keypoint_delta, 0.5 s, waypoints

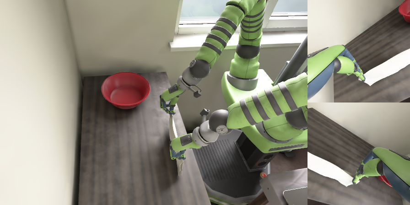R 129 750 641, 9 100 1, -99 9 -12, 0, tips 16 26 146, 17 38 143, 6 35 77. L 156 751 417, 8 100 1, 99 -8 12, 0, tips 16 -26 147, 16 -40 143, 6 -37 69. Camera 1703, 5 73 68, 100 -7 0

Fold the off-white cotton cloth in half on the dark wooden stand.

R435555492499499500499499500t500519499i501485492m501500497 L435555492499500501499500501t500480499i503514492m500501499
